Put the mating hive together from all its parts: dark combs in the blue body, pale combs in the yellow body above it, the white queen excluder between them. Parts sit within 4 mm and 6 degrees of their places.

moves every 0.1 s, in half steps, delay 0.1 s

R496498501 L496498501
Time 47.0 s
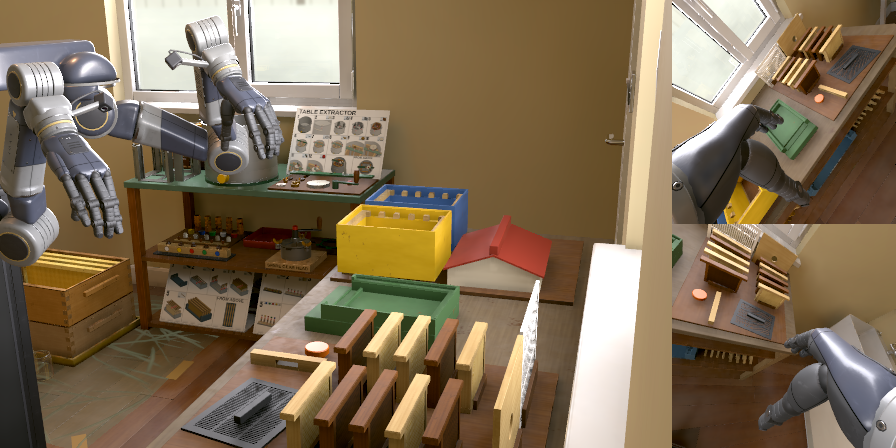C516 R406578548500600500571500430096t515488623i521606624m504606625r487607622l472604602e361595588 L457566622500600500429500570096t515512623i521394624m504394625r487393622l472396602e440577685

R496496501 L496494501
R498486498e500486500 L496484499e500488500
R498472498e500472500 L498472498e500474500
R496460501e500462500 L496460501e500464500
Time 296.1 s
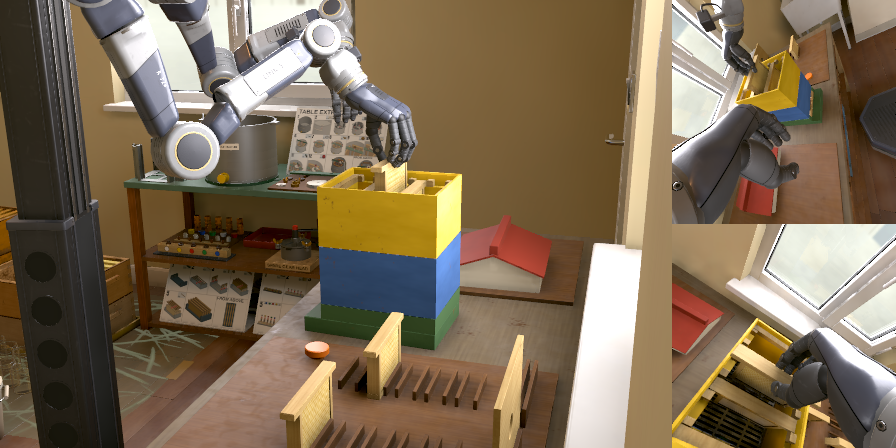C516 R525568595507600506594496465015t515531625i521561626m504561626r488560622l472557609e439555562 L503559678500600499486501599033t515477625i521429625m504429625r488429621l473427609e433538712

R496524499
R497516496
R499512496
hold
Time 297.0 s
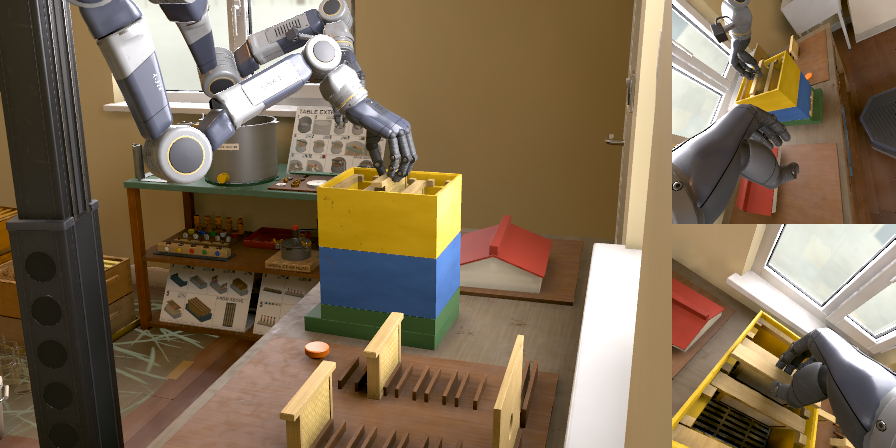C516 R525573595507600506594496465015t515531625i521561626m504561626r488560622l472557609e436556562 L503559678500600499486501599033t515477625i521429625m504429625r488429621l473427609e433538712

R497510496
R497510496
R497510496t501515495r500498499
R498506498
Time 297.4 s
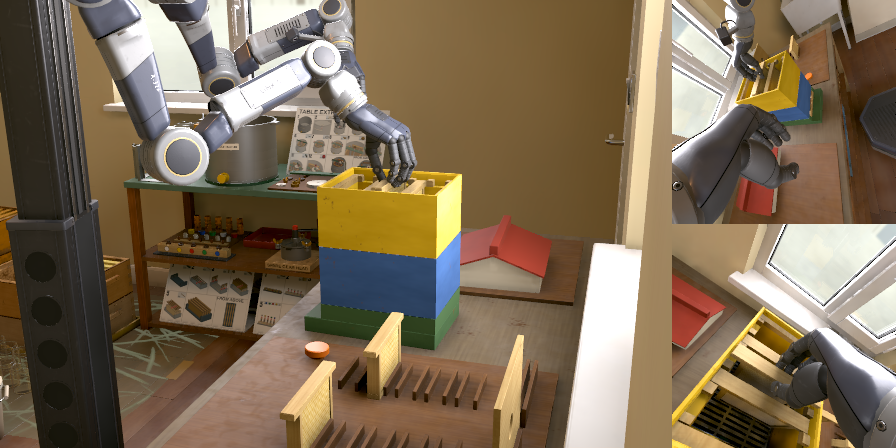C516 R525575595507600506594496466015t515531625i521561626m504561626r488560622l472557609e435556561 L503559678500600499486501599033t515477625i521429625m504429625r488429621l473427609e433538712

R496504499
hold
hold
hold
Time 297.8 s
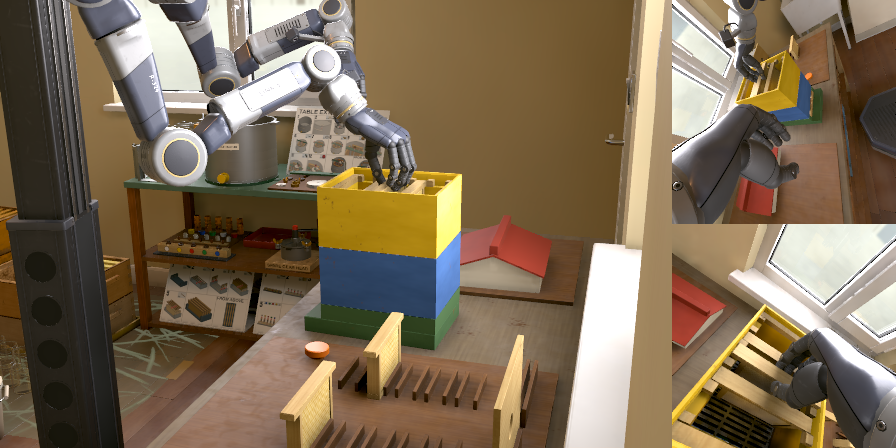C516 R525576595507600506594496466015t516531624i521561626m504561626r488560621l472557609e435556561 L503559678500600499486501599033t515477625i521429625m504429625r488429621l473427609e433538712

R499498496500496500500
hold
R499498496500498500500
hold
hold
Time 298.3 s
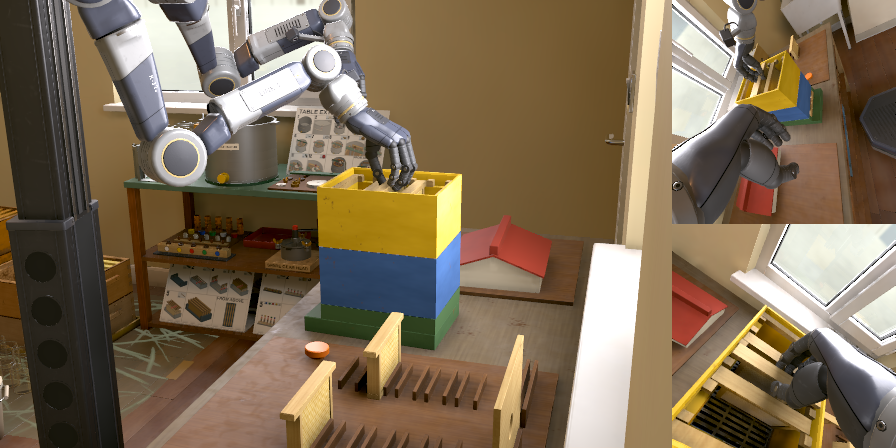C516 R525576595507600506595496468015t516531624i521561626m504561626r488560621l472557609e435556561 L503559678500600499486501599033t515477625i521429625m504429625r488429621l473427609e433538712

hold
Rt500508498i500495499m500499500r500499500
Rt500501500i500499500m500499500r500499500
Rt500498500i500502500m500502500r500502500l500502500
Rt500497500i500503500m500503500r500503500l500503500
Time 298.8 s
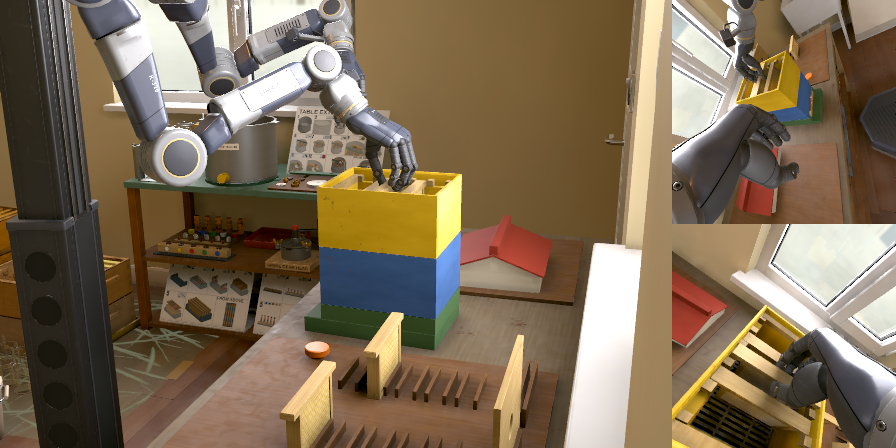C516 R525576595507600506595496468018t516529625i521562626m504562626r488560622l472558609e435556561 L503559678500600499486501599033t515477625i521429625m504429625r488429621l473427609e433538712

Rt500497500i500504500m500505500r500505500l500505500
Rt500497500i500505500m500504500r500505500l500508500
Rt500499500i500503500r500504500l500508500
Ri500501499l500507500
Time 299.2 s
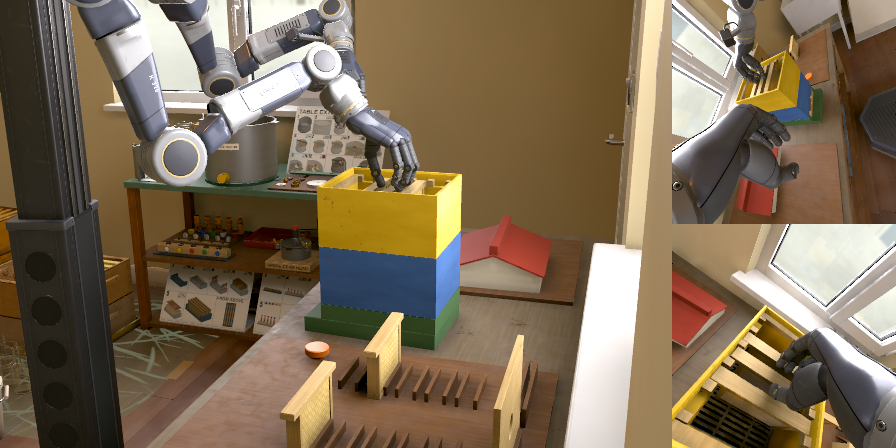C516 R525576595507600506595496468026t516526625i521567626m504566626r488566622l472566609e435556561 L503559678500600499486501599033t515477625i521429625m504429625r488429621l473427609e433538712

hold
Rt499500500
hold
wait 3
R496482499t500499500i500502500m500502500r500502500l501502500
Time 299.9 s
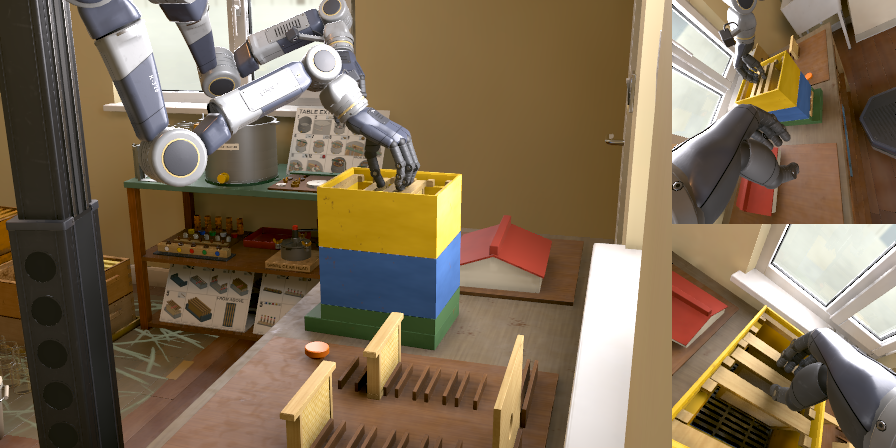C516 R525576595507600506595496468026t515526625i521567625m504567626r487567622l472569609e435556561 L503559678500600499486501599033t515477625i521429625m504429625r488429621l473427609e433538712

R495464493
R490458471l500501500
R483464446500502498500
R480476429
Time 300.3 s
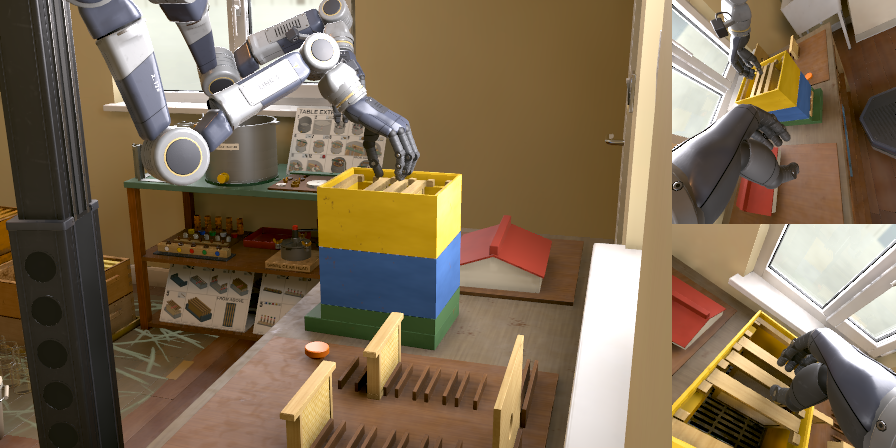C516 R524569591507600506595495468028t515526625i521569625m504569626r487569622l473571609e434556560 L503559679500600499486501599033t515477625i521429625m504429625r488429621l473427609e433538712

R482486420498502500500
R484492418
R482496418
R484498418498502500500
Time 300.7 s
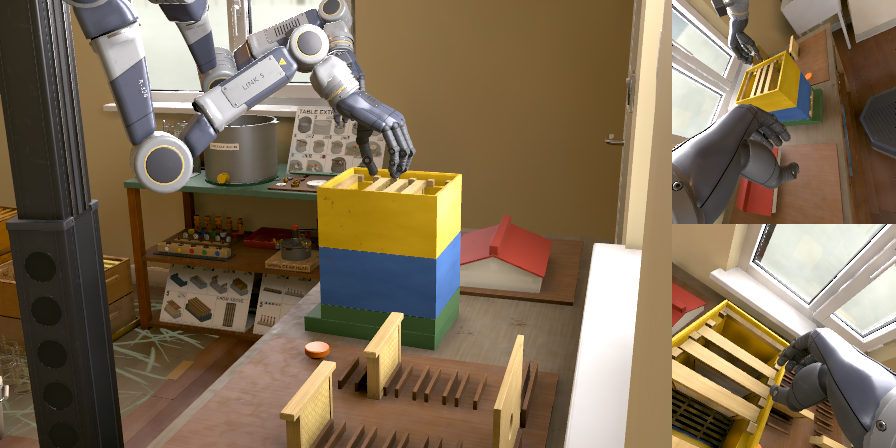C516 R521567576507600505594495467028t515526625i521569625m504569626r487569622l472571609e430558557 L502559678500600499486501599033t515477625i521429625m504429625r488429621l473427609e433538712

R486502419
R491520422
R498538429
R502552438
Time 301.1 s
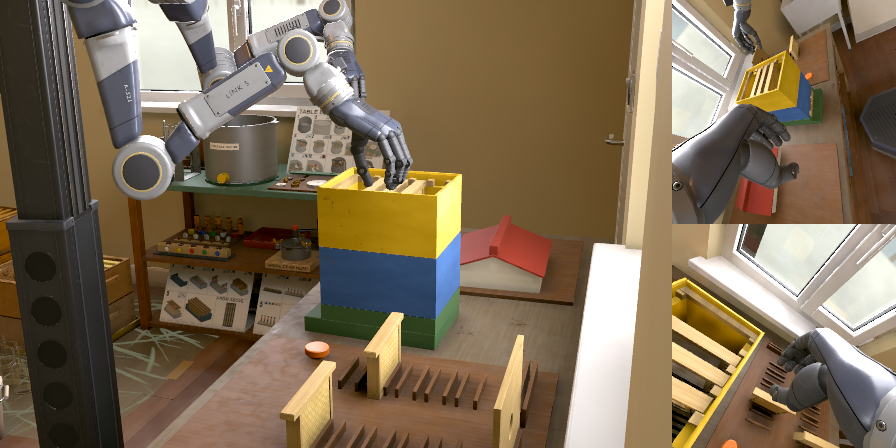C516 R519570557507600505594495466028t515526625i521569625m504569626r487569622l472571609e422560554 L502559678500600499486501599033t515477625i521429625m504429625r488429621l473427609e433538712

R504562446
R501570451
R501572455
R501572461
